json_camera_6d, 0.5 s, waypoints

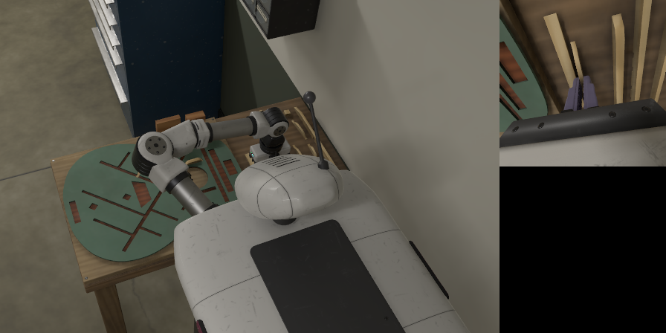R 52 16 1773, -7 62 78, 92 -27 29, 6. Base. Camera 1404, 7 -62 -78
{"arm": {"position": [0.052, 0.016, 1.773], "rotation": [-0.393, -0.739, 0.547, 0.917, -0.270, 0.294], "gripper": 0.006}, "base": [0.000, 0.000, 0.000]}

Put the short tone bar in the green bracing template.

{"arm": {"position": [0.026, -0.004, 1.723], "rotation": [-0.442, -0.723, 0.531, 0.894, -0.310, 0.323], "gripper": 0.000}, "base": [0.000, 0.000, 0.000]}
